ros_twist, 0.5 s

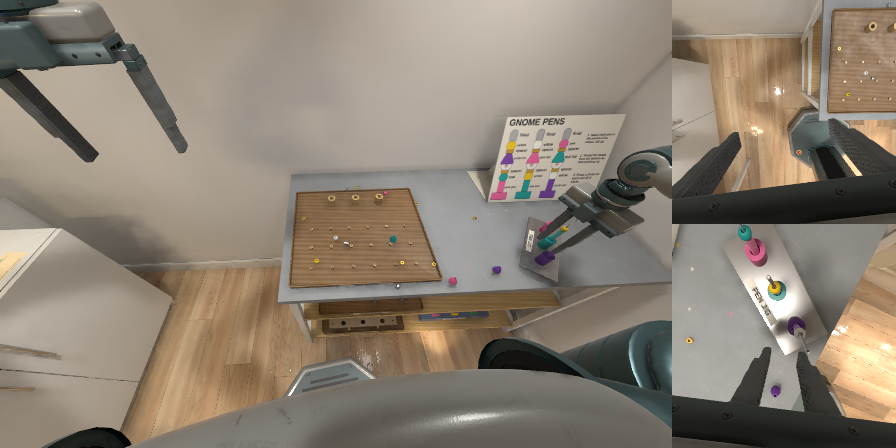R 360 -670 933, 0 0 -100, -99 -14 0, 38. L 503 249 1250, 0 0 -100, 0 -100 0, 128. Base. Camera 127 -15 1458, 61 -11 -79, -18 -98 0

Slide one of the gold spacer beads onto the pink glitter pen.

right_twist: {linear: {x: 0.195, y: 0.054, z: -0.069}, angular: {x: 0.00, y: 0.02, z: 0.00}}
right_gripper: {position: 0.024}
left_twist: {linear: {x: 0.001, y: 0.000, z: 0.000}, angular: {x: 0.00, y: 0.00, z: 0.00}}
left_gripper: {position: 0.128}
cmd_vel: {linear: {x: 0.000, y: 0.000}, angular: {z: 0.000}}
